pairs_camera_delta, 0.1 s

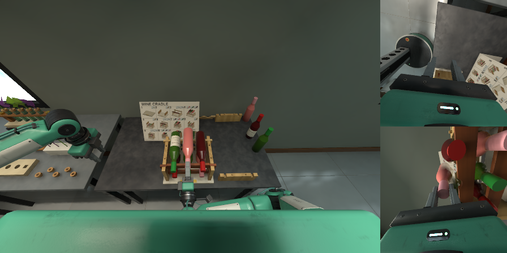R -12 192 621, -3 -78 63, 0 63 78, 27. L -398 125 557, 0 65 76, -2 -76 65, 38. Base. Head 0 49. Camera 826, 0 -65 -76

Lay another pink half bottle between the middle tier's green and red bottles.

R: position x=+0 y=+3 z=+2 rotation rx=+1.4 ry=+0.0 rz=+0.0 grip=-27 | L: position x=+0 y=+0 z=+0 rotation rx=+0.1 ry=+0.0 rz=+0.0 | base forward=+0 left=+0 turn_left=+0.0 | head pan=+0.1 tilt=+0.1
